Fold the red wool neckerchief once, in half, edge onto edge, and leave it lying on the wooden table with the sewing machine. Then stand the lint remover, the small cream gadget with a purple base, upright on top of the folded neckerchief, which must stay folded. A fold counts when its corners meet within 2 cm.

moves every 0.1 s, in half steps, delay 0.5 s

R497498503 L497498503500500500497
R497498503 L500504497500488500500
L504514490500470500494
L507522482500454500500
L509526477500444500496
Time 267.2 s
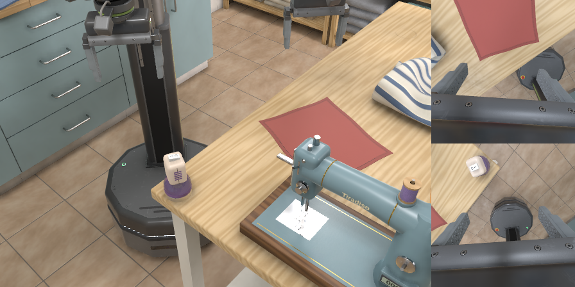C542 R452623433500600500400500495110e418594492 L550637482500600500400500495110e562602552

L510526476499440499500
L510528476499440499497
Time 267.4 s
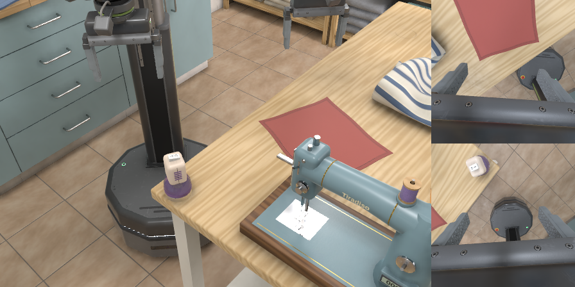C542 R452623433500600500400500495110e418594492 L550637482500600500400500491110e562602551

L510528476500440500500
L510528476500440500496
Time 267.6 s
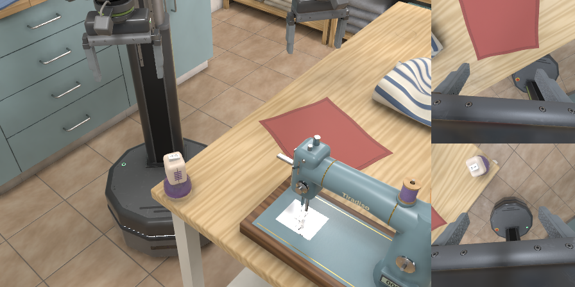C542 R452623433500600500400500495110e418594492 L551640479499600500403500474104e560604550

L509528477499440499500
L509528477499440499496
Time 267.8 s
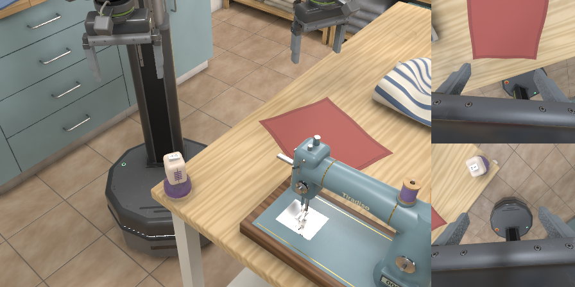C542 R452623432500600500400500495110e418594492 L553643476500600500412500452100e558607547

L509528475500440500500
L510528476501440499497
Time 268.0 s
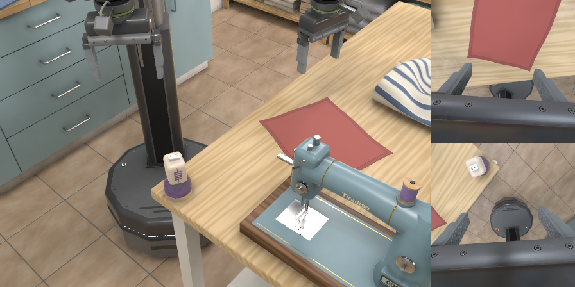C542 R452623432500600500400500495110e418594492 L554647473499600500426500433097e555608545

L510528476499440499500
L510528476499440499496
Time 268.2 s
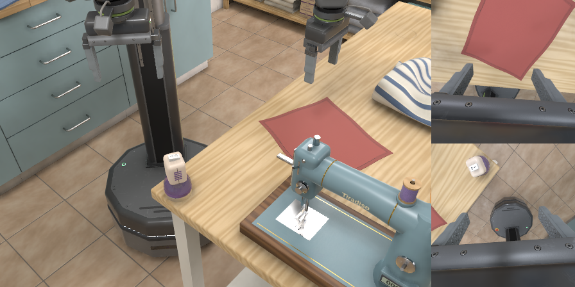C542 R452623432500600500400500495110e418594492 L555651470500600500444500417093e553610543

L510526476499440499500
L509526477499440499500
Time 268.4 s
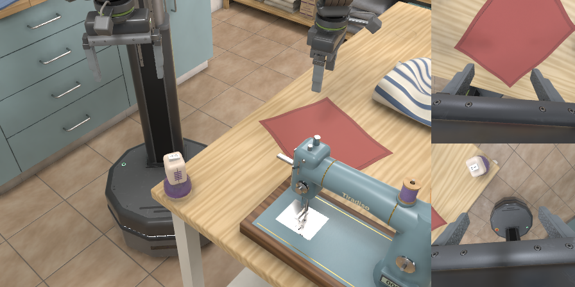C542 R452623432500600500400500495110e418594492 L557654467499600500464500407089e551611540

L507524479500446500500
L506520483500456500500
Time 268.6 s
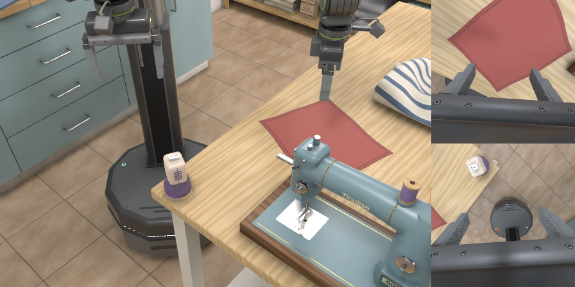C542 R452623432500600500400500495110e418594492 L558658464500600500487500401086e549612537

L503510492499472499500
L499502499499490499497
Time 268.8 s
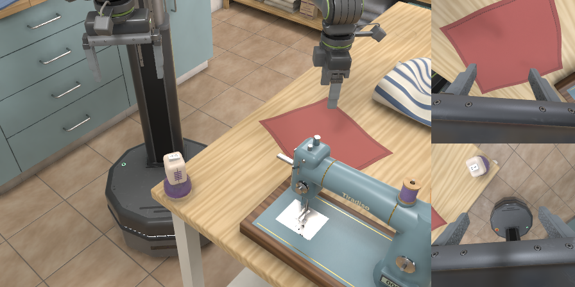C542 R452623432500600500400500495110e418594492 L560661461500600500511500401082e547612534

L499498501499500499497
L497496503500500500497
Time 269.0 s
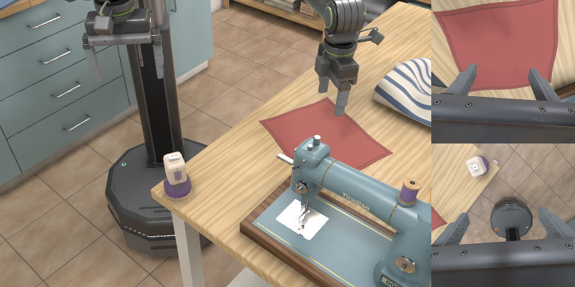C542 R452623432500600500400500495110e418594492 L561664459500600501532501405082e545612531

L497496503500500500500
hold
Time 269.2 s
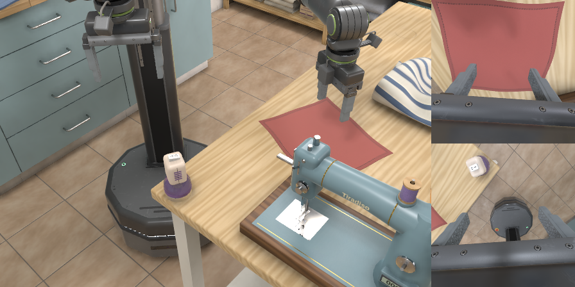C542 R452623432500600500400500495110e418594492 L561666457500600500543501410082e545612529

hold
hold
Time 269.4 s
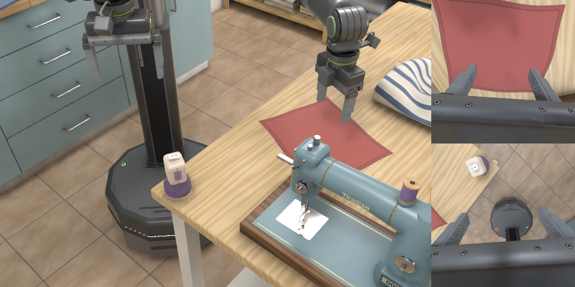C542 R452623432500600500400500495110e418594492 L561666457500600500543500410079e544612529

hold
hold
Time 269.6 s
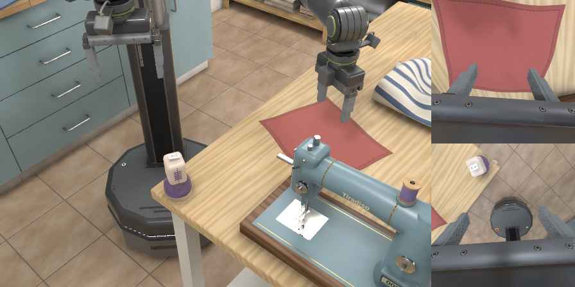C542 R452623433500600500400500495110e418594492 L561666457500600500544500410079e544612529

L497494506
hold
hold
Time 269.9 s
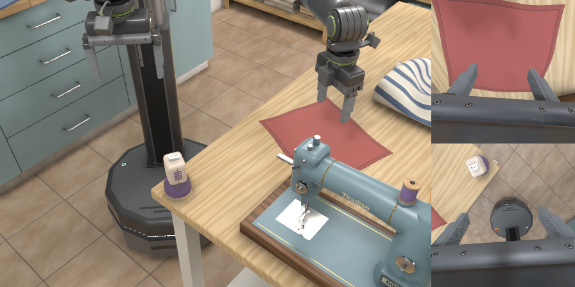C542 R452623432500600500400500495110e418594492 L561666457500600500543500410079e544612529

hold
L493512504
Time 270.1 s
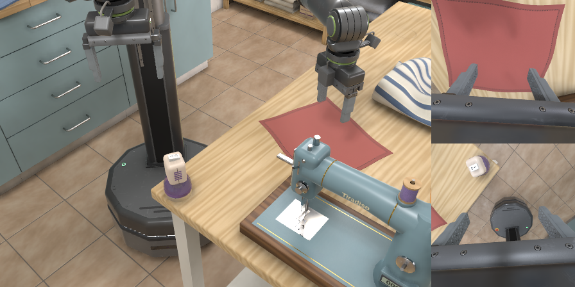C542 R452623432500600500400500495110e418594492 L561666457500600500543500410079e544612529

L489530508
L486548514
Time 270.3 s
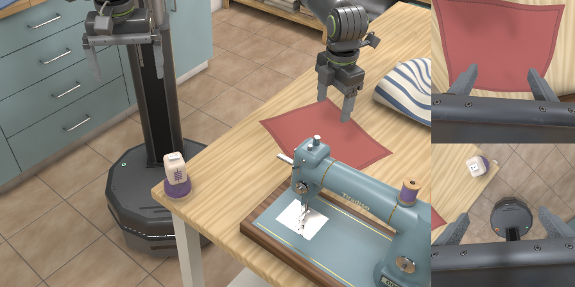C542 R452623432500600500400500495110e418594492 L561665458500600500543500410079e545612530

L484560513
L487560510500502500500
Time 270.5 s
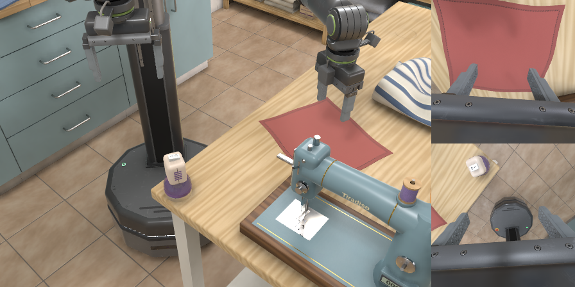C542 R452623432500600500400500495110e418594492 L561665458500600500543500410079e545612530

L493552507
L496540504
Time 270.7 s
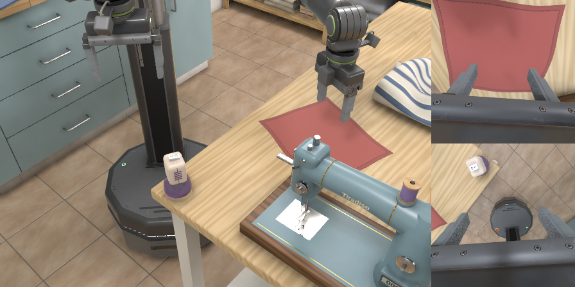C542 R452623432500600500400500495110e418594492 L560668458500600500543500410079e543614530

L497528503
L497518503
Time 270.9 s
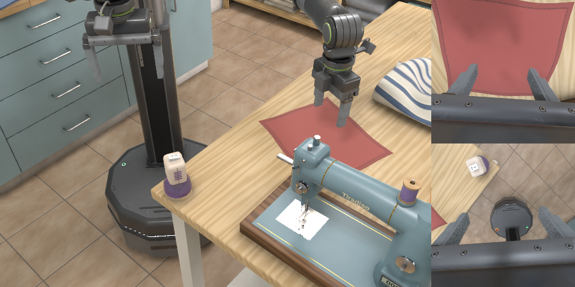C542 R452623432500600500400500495110e418594492 L559674459500600500543500410079e541616531

L497516503
L499514501
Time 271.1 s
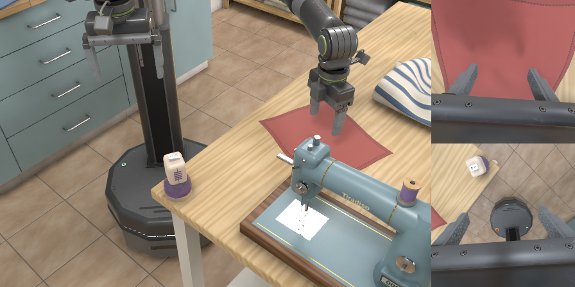C542 R452623433500600500400500495110e418594492 L558681460500600500543501410079e539618530

L499512501
L497508503
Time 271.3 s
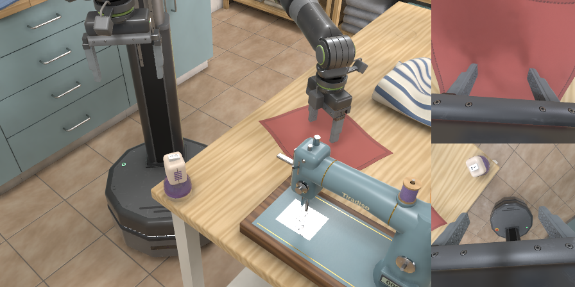C542 R452623432500600500400500495110e418594492 L558685460500600500543501410079e537618530

hold
hold
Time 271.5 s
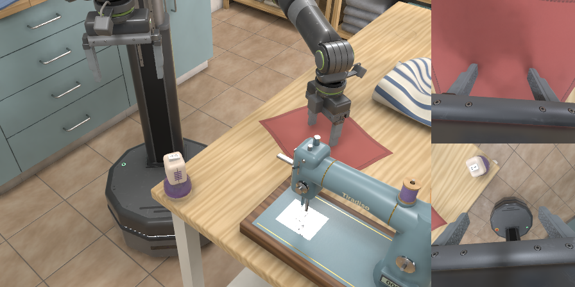C542 R452623432500600500400500495110e418594492 L558687460500600500543500410079e537618530

L508506503500514500500
L521504499500534500500
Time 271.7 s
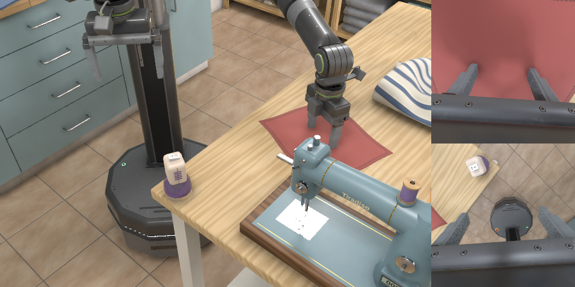C542 R452623433500600500400500495110e418594492 L558689460500600500543500410079e536618529

L530504496500556500500
L530504496500574500500
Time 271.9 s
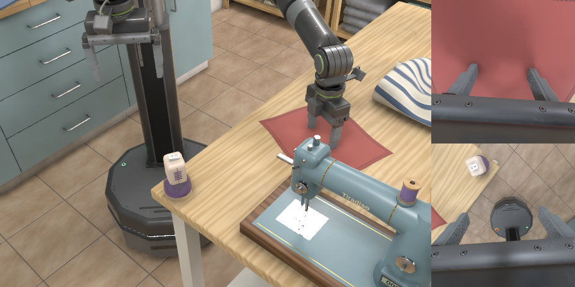C542 R452623433500600500400500495110e418594492 L558689460500600500543500410079e536618528

L524504499500586500500
L514504500500592500500
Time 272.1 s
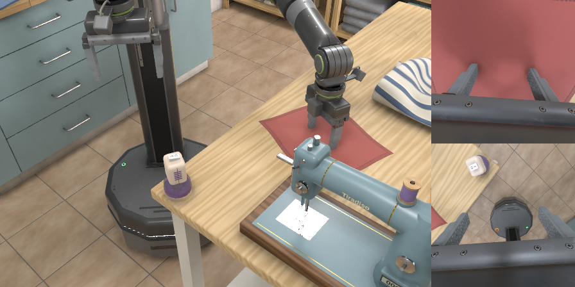C542 R452623433500600500400500495110e418594492 L558689460500600500541500409079e537618528

L506504503500594500500
L501504504500594500500
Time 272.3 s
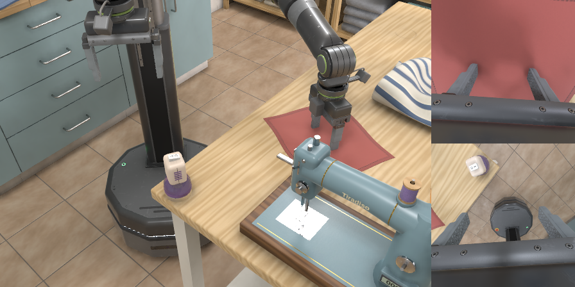C542 R452623433500600500400500495110e418594492 L561689459500600500526500403079e538616526

L499504504499594499500
L499504504500594500500
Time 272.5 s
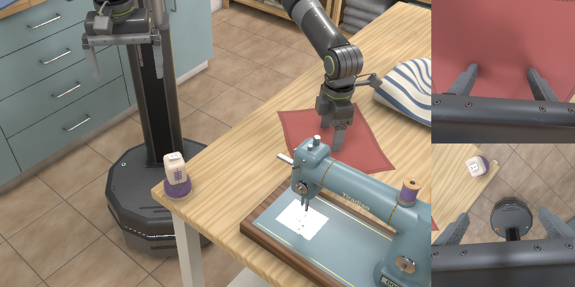C542 R452623432500600500400500495110e418594492 L564689458500600500496500400079e538614524

L497504506500594500500
L497504506500594500500
